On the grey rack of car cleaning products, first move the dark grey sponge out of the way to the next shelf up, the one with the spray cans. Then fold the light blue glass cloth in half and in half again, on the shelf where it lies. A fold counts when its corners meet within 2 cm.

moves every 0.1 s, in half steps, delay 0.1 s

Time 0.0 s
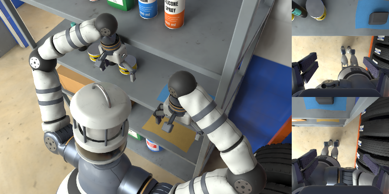C555 R512678340500600500584500446120e548654293 L460678399500600500584500446120e400650394

hold
R501508511505500497500
R503522528513500492500e510512514
R506536548521500486500e515516519
R508544561527500481500e512514516
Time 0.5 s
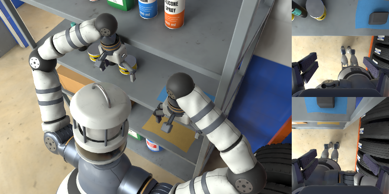C555 R512680342502600503584500446120e549655294 L460678399500600500584500446120e400650394

R510548568531500481500e507510511
R509550570533500481500e508514513
R509548570533498481500e514520523
R508550572534498479500e512520529
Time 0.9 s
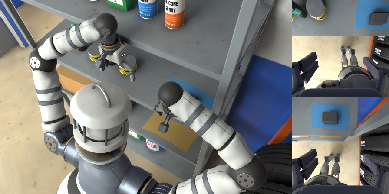C555 R514691356516596524584500446120e550658298 L460678399500600500584500446120e400650394

R507548569534498479500e509516524
R509550570534500479500e505512523
R509550570534500479500e502510526
R509550570534500479500e498510531
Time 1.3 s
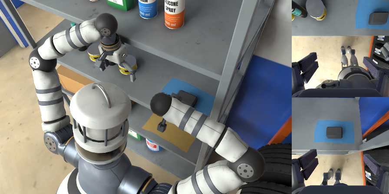C555 R516700370529585544584499446120e552661303 L460678399500600500584500446120e400650394

R506548567531498481500e497510535
R505542563531498483500e496512539
R505534550526498485500
R504526535518498489500
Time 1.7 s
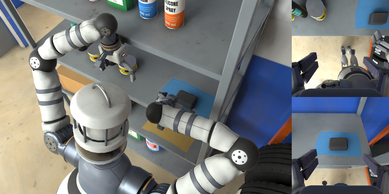C555 R517708382538572558584500446120e551663311 L460678399500600500584500446120e400650394

R502516520511498493500
hold
hold
hold
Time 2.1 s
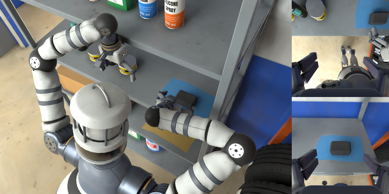C555 R517712387541564565584500446120e550664315 L460678399500600500584500446120e400650394

R501502503
R508512513
R519526527
R526538538
R530544543
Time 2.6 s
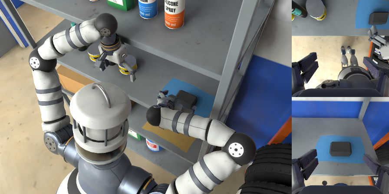C555 R519715389541564564584500446120e551665316 L460678399500600500584500446120e400650394

R530546543
R529544541502498501500e513536517
R521534532e510532516
R516524522
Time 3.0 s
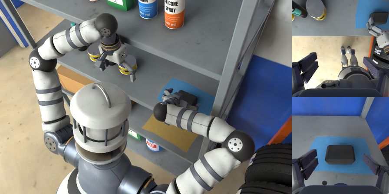C555 R524722397541565564584500446120e553671320 L460678399500600500584500446120e400650394

R507510511
hold
hold
R500500500500500500460
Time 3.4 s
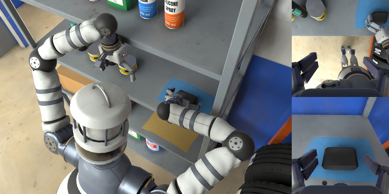C555 R527726400541564565585500447120e554674321 L460678399500600500584500446120e400650394

R500500500500500500460
R500500500500500500460
R500500500500500500460
R500500500500500500471
hold
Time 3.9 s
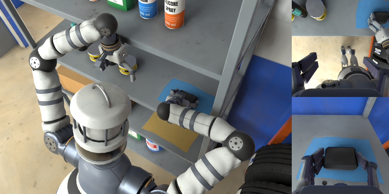C555 R527726400541564565585500447082e554674321 L460678399500600500584500446120e400650394

hold
hold
hold
hold
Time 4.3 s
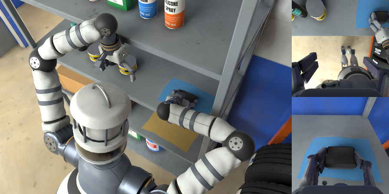C555 R527726400541564565585500447076e554674321 L460678399500600500584500446120e400650394

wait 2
R493478489
R485452476
R477428461500498500500
R474418452500494500500
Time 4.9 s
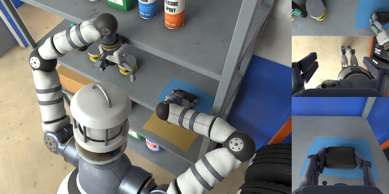C555 R525722398541564565585500447075e553671319 L461678399500600500584500446120e400650394

R472412438500488500500e503466440
R470412431500484500500e509476432
R469412427497480501500e514492435
R469410425498478499500e518504445
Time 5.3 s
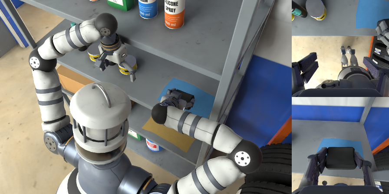C555 R520706387536564568588501453075e554665308 L460678399500600500584500446120e400649394

R474408431500478500500e515508452
R477404434500480500500e510504461
R483398442502480501500e502500469
R487390450503480499500e497492472
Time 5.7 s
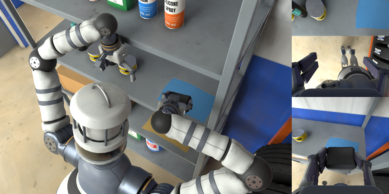C555 R514688373525564573594500467075e557666298 L460678399500600500584500446120e400650394

R490388459503482499500e488482477
R492384466503486499500e482472486
R494382479503490499500e473464498
R497380491503494499500e464456507
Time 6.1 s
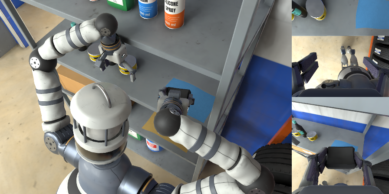C555 R512666364516563576598500479075e555663293 L460678399500600500584500446120e400650394

R500380500e455452515
R503378503e446448518
R505384510e443450521
R510398522e444456530
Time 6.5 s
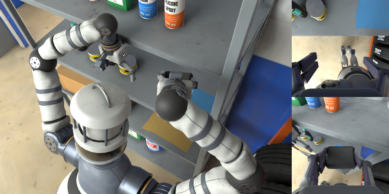C555 R512643363514563577598500482075e547654296 L460678399500600500584500446120e400650394

R521424547e454470538
R534452570e467484544
R548476593e476496547
R552490601e482502551
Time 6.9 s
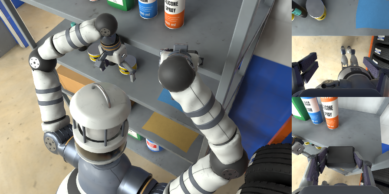C555 R516627371514563576598500482075e537647303 L460678399500600500584500446120e400649394

R548500598e487508548
R541508581e492510539
R530516558e504514527
R520524536
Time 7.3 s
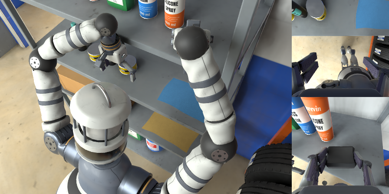C555 R524626387514563576598500482075e533647312 L460678399500600500584500446120e400649394

R511520518
R506516508502500501533
R503508503
R501504503500500500500
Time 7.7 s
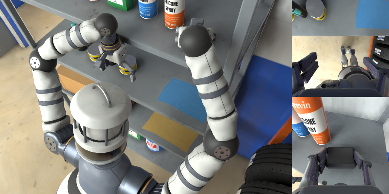C555 R527630394515562577598500482075e536650314 L460678399500600500584500446120e400650394

hold
hold
hold
hold
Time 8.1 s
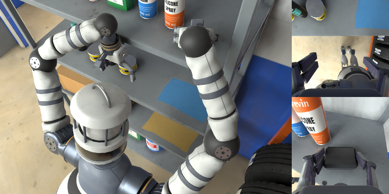C555 R527631394515562577598500481097e536650314 L460678399500600500584500446120e400650394

hold
hold
hold
R492482479 L504528493505500497493
R483468455 L511560485508500494483e481522526
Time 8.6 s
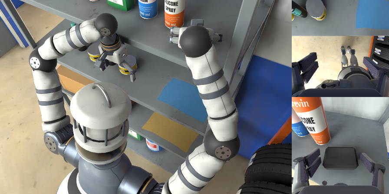C555 R527631394514562577598500481108e536650314 L461678399500600500584500446120e400650394

R468464429503498499500 L516586478513500492500e480540542
R461478420504496499500 L520596477516500488475e488544544
R457500413504494499500 L530598478516500488500e501536536
R454516408504494499503 L544592481514502490490e523534533
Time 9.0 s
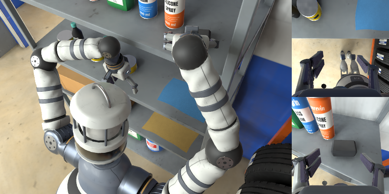C555 R521625380514560579599500483108e536648308 L464695395506599511584501446093e397655400

R463538412 L564578485509502490500e549524524
R480560424496500501509 L580570492509500492489e567516515
R497578436491502503500e548534463 L593558498509500492500e578508504
R510596442486504504512e550544468 L598556502506500496496
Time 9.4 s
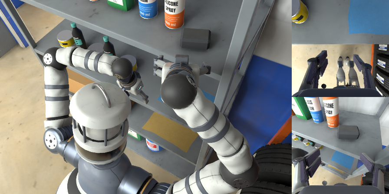C555 R515633364513558580599499484112e544651297 L477710393511598518584501446074e405660405

R516604450484502505500e548550469 L601548513501500498500
R515608459480500504500e544550468 L601540524496500499500
R513610466478496503500e540550473 L600534534493502502500
R512612470476494503500e538552474 L600530541491502503497
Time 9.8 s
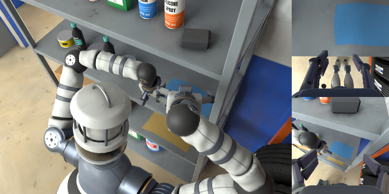C555 R517654355513565575599500483120e554660290 L496719396511598518584501446071e423664405

R510614474475492505500e535554476 L598528542490500505500
R510614476475492505500e531554476 L590526540490500505500
R507606477478490503500e527552475 L568518530493500502500
R507598477478492503500e523548476 L546514521496500501500
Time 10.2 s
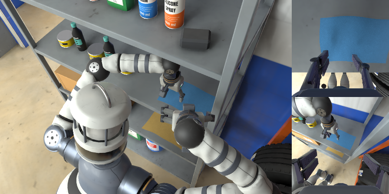C555 R520676350509575565599500488120e561671285 L514724404505599510584501446068e442672401

R506574483482494503500e517538480 L524506510
R504550489487496502500
R502526494
L499498502
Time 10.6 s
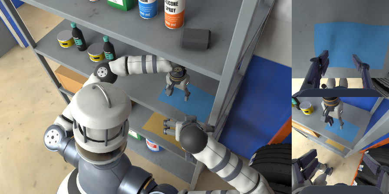C555 R521689347505582558600500492120e564679281 L518725406505600508584500446068e448676398

hold
hold
L515506500
L530510499499502502500
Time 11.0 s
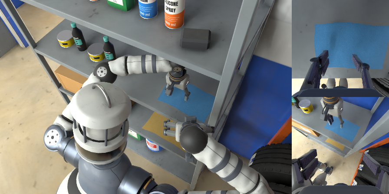C555 R521690347505582557600500492120e564679281 L518725406506599509584500446068e448675398

L542514499
L545516498501504503500
L539516498
L530516499
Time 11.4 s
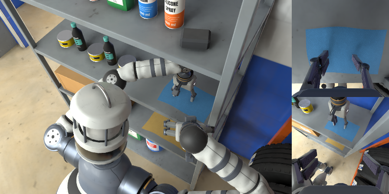C555 R521690347505582557600500492120e564679281 L526728406504600508583501444068e456680392

L516516501
L508514501
L503510499
L502508501
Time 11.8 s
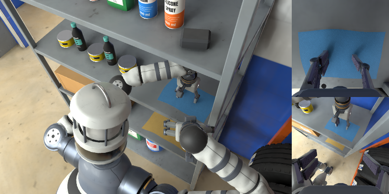C555 R521690347505582557600500492120e564679281 L529730406504600508583501444068e461683388

L502508501
hold
hold
L492508499495502503500
L481508500492502506500
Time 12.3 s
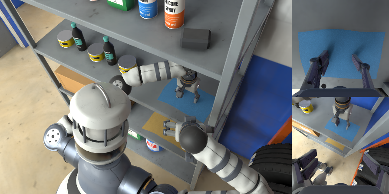C555 R520690346505582557600500492120e564679281 L529731406504600508583501444068e461683388

L473508500489502509500
L473508500489500509500
L481508500492500506500
hold
